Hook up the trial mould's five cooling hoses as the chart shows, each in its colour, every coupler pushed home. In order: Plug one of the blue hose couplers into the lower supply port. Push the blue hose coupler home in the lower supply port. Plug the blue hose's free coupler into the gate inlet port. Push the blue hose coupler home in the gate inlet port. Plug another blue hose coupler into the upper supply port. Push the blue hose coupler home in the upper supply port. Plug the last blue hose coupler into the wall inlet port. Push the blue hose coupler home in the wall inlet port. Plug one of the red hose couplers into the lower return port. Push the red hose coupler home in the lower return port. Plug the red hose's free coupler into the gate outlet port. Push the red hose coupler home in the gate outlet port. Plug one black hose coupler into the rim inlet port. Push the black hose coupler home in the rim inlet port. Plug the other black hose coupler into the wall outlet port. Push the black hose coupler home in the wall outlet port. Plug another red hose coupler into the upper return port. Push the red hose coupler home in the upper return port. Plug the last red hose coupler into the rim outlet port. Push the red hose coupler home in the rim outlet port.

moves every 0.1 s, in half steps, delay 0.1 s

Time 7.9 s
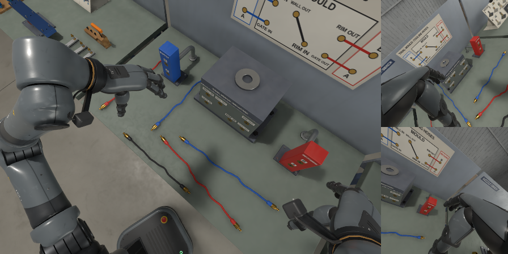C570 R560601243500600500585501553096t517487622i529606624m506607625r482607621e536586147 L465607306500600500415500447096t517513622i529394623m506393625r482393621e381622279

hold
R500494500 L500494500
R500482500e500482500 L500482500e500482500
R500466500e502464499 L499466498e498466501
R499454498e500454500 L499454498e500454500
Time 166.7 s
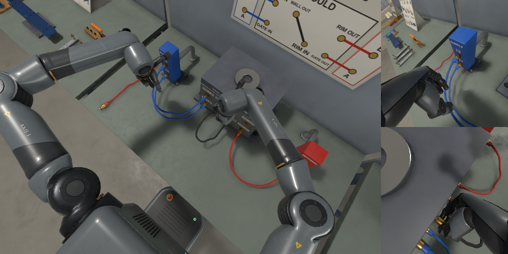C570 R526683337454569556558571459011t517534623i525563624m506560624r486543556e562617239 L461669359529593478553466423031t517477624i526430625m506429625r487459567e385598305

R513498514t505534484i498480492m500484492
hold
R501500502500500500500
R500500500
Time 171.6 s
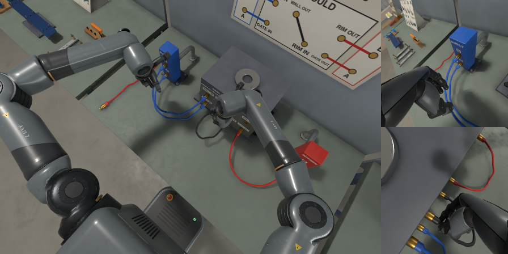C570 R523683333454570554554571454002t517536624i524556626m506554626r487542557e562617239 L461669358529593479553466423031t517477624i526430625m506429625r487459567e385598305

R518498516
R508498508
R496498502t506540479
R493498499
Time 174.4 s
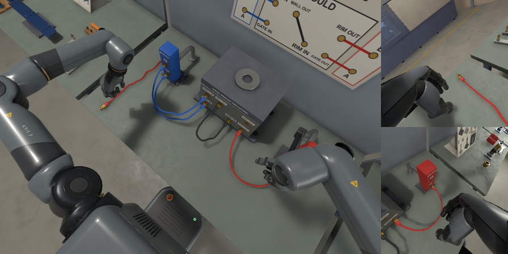C570 R557648268465587536575548456030t517523623i526570624m506570624r487540567e586593183 L417677360504598518577485563031t517477624i526430625m506429625r487459567e383600303

R568468401490490487500 L472522501496444506500
R569468403490490487500 L474522500493444505500
R569470407491492489500 L475524502493444503500e512516512
R560476417493494490500 L475524502494444502500e512512512
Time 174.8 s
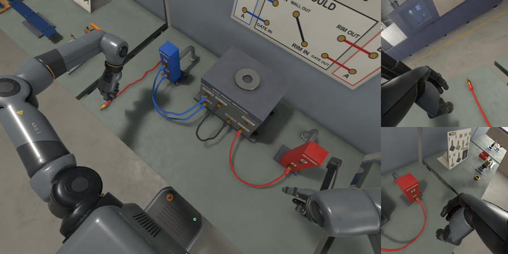C570 R572641247471592528582539459030t517523623i526570624m506570624r487540567e580590159 L410682360493599513543491590031t517477624i526430625m506429625r487459567e385604307

R548480434 L476524504494444502500e508518509
R532484453497498497500 L475526502494444501500
R520490472 L473526503494444501500
R510496489 L474526505494444501500
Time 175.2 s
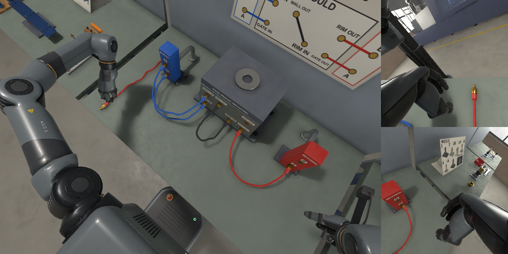C570 R582637233474593525585535460030t517523623i526570624m506570624r487540567e572590143 L405687360489599504501496600031t517477624i526430625m506429625r487459567e387608309

L476526504494444501500
L475526502495444498500
L474528500495444498500
R499500498 L472532501494444496500
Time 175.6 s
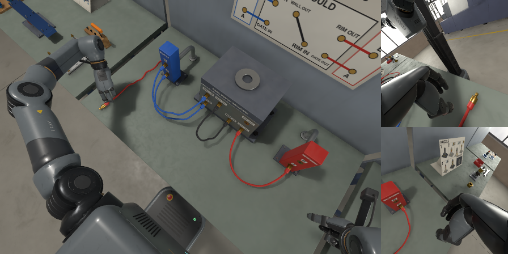C570 R583637233474593525585534460030t517523623i526570624m506570624r487540567e571590142 L399693361490599494459502591031t517477624i526430625m506429625r487459567e387614310

L468536503496446495500
L463546501497456497500
L463552501497470499500
L470544502499484498500
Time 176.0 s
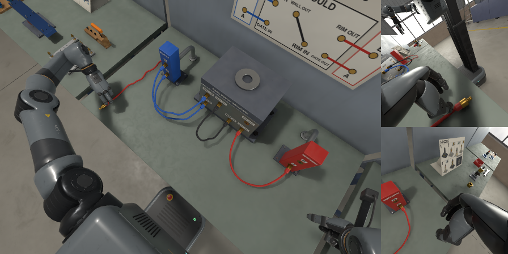C570 R582637233474593525585534460030t517523623i526570624m506570624r487540567e571590142 L392702361496599487429507570031t517477624i526430625m506429625r487459567e386622309

L480528500
L491514500
hold
hold
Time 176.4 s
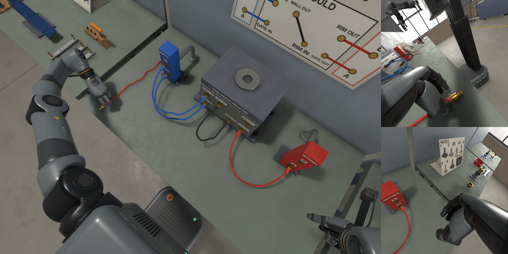C570 R582637233474593525585534460030t517523623i526570624m506570624r487540567e571590142 L388707361498599487426507567031t517477624i526430625m506429625r487459567e388630309

hold
L500500500t500498500i500503500m500503500
L499504498t500497499i500502499m500502499
L497508497t500499500i500502500m500502500
L497510497t500497500i500502500m500502500
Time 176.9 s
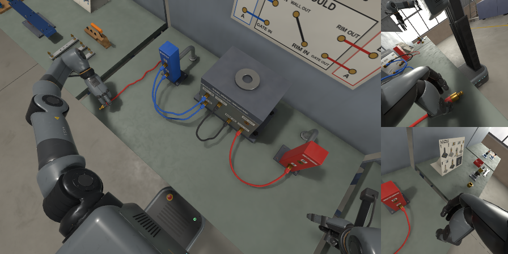C570 R582637233474593525585534460030t517523623i526570624m506570624r487540567e571590142 L388708361497599487426507567028t517476623i525432625m506431625r487459567e388630309

L497510497t501484496i499508498m500508497r500500498
L498510496501502502500t500498500i500502500m500502500r500500499
L498512496t500491498i500505499m500505499r500500499
L497510497t499505501i500497501m500498501r500500501
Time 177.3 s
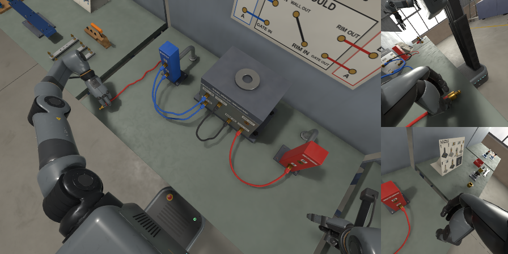C570 R582637233474593525585534460030t517523623i526570624m506570624r487540567e571590142 L388710360497599487427506568015t518467622i525436624m506436623r487459566e389632309

L497510499t499505502m500498501
L500510500
L502512499t500503501
L500512500
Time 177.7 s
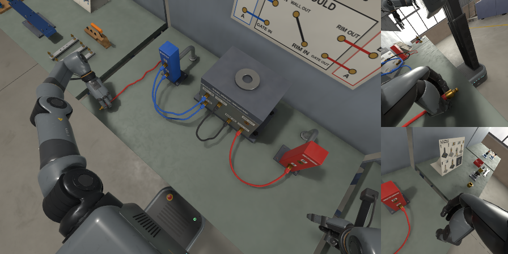C570 R582637233474593525585534460030t517523623i526570624m506570624r487540567e571590142 L387712360497599487427506568021t516472624i525435624m506434625r487459567e390634309

L500500500t500501500
hold
L500500500
hold
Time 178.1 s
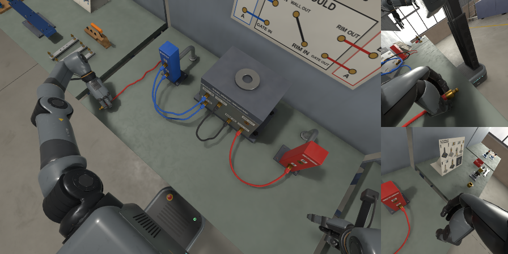C570 R582637233474593525585534460030t517523623i526570624m506570624r487540567e571590142 L387712360496599488427506568022t517472624i525434624m506434625r487459567e390634309

hold
hold
Lt500495500i500503500m500505500
Li500504500
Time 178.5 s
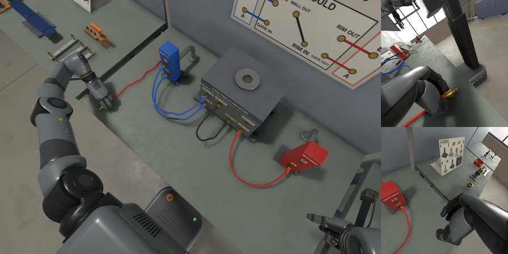C570 R582637233474593525585534460030t517523623i526570624m506570624r487540567e571590142 L387712360497599487427506568022t517472624i525434624m506434625r487459567e389633309

Lt500495500m500505500
Lt500499500i500504500
Lt501489497i500504499m500505498r500500499
Lt503474490i499511496m500512494r500500497
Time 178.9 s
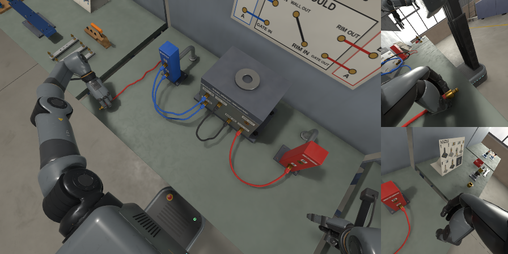C570 R582637233474593525585534460030t517523623i526570624m506570624r487540567e571590142 L387712360497599487427506568016t516470624i525437625m506438625r487459567e389633309

Lt505463482i499517493m500517491
Lt505466483r500500497
Lt504473489i499514495m500514494r500500497
Lt504476490i499513495m500513494r500500497
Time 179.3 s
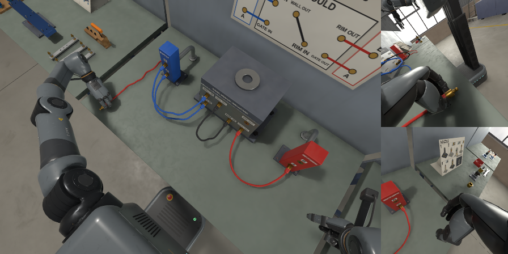C570 R582637233474593525585534460030t517523623i526570624m506570624r487540567e571590142 L387713360497599487427506568011t516466623i525438624m506439624r487459564e389633309

L499496498r500500497
L496486495r500500497
L490470487
L481448476498500501500r500499497
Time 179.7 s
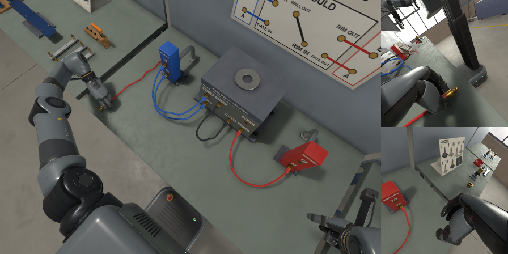C570 R582637233474593525585534460030t517523623i526570624m506570624r487540567e571590142 L387711359497599487427506568011t517466623i525438624m506440624r487459560e388632308

L470428461496502502500t504472488i499515494m500514493
L457414447499504503500t504468485i499517493m500516492
L447410434501508502500t505465483i498519492m500517491r500499499
L440410428501512502500
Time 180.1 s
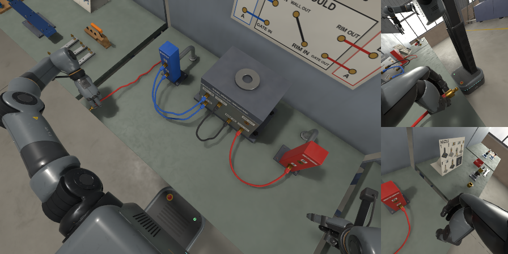C570 R582637233474593525585534460030t517523623i526570624m506570624r487540567e571590142 L381697352494599487428505569011t517466623i525438624m506440624r487458557e378614302

L439414424501514502500r500499499
L438418422501516502500
L445418419503516503500
L465414415503518503500e513404429
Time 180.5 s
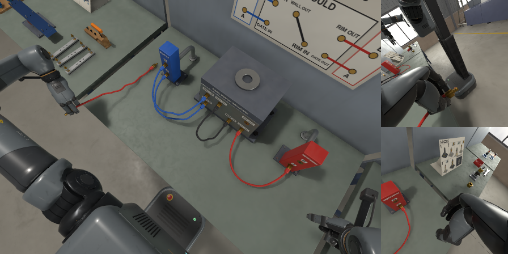C570 R582637233474593525585534460030t517523623i526570624m506570624r487540567e571590142 L368679336491599490436502577011t516466623i525438624m506440624r486457556e375590290

L499416413501524502500
L545426422500534500500
L582440438499542498500
L607456456497548499500e516462445
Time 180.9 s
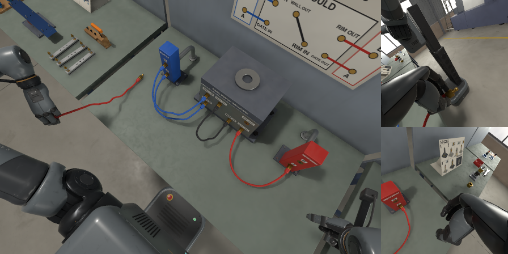C570 R582637232474593525585534460030t517523623i526570624m506570624r487540567e571590142 L367661318487599495452498587011t516466623i525438624m506440624r486457556e379570273

L618468466497552499500e487496455
L620474470497554499500e477514473
L619478468497552499500e477520492
L620480465499552498500e478528514
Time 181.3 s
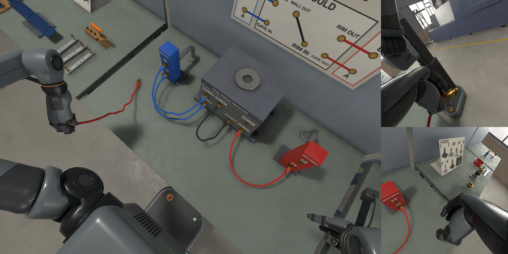C570 R583637233474593525585534460030t517523623i526570624m506570624r487540567e571590142 L392654310486599500488499599011t516466623i525438624m506440624r486457556e379566263

L621482463501554497500e481530532
L621486458504554498500e488532553
L616492456504554498500
L607496456505552496500
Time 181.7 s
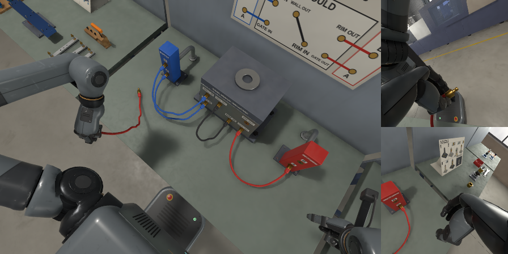C570 R582637233474593525585534460030t517523623i526570624m506570624r487540567e571589142 L418650301487599507527497596011t516466623i525438624m506440624r486457556e375572269

L599498457505548496500
L588498462504544494500
L580500468504538494500e555632633
L577500467502536495500e587618619
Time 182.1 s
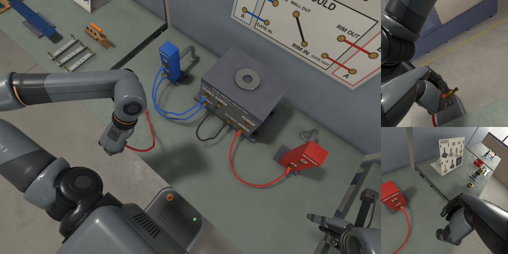C570 R582637232474593525585534460030t517523623i526570624m506570624r487540567e571589142 L440649292492599514560493580011t516466623i525438624m506440624r486457556e378590295

L592502460502544495500t506468485i499518493m500516492e628584610
L607502451504552494500t506467484e670548594
L616504445505556491500t506466483i498519492m500517491e681504565
L617506447504554489500e670460531
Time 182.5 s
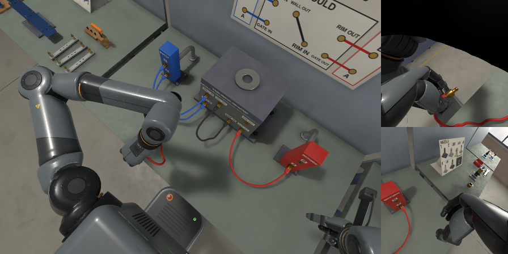C570 R582637233474593525585534460030t517523623i526570624m506570624r487540567e571589142 L460650283501598518582489556011t517466623i525438624m506440624r486457556e406610319

L613510449503550486500e650440505
L611512450503546481500e631424485
L610516452501544478500e611422469
L612518456500542474500e597454467
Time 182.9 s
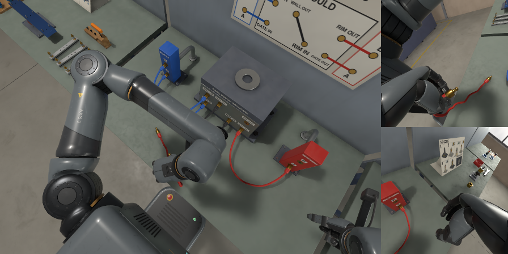C570 R583637233474593525585534460030t517523623i526570624m506570624r487540567e571589142 L486652272517597519596480521011t517466623i525438624m506440624r486457556e441598321

L616520456497542473500e588490471
L616520456495542474500
L617522458493542475500
L615522459491542475500
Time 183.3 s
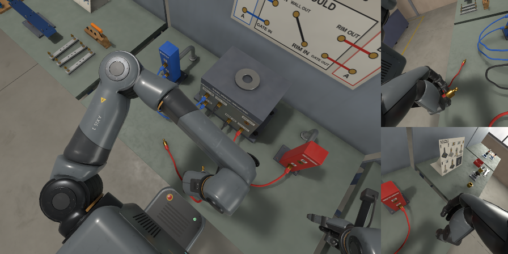C570 R583637233474593525585534460030t517523623i526570624m506570624r487540567e571589142 L512656261538592511592463490011t517466623i525438624m506440624r486457556e461593314

L616522461491542475500
L618524466490542476500
L620530476488542477500
L622538489486538478500
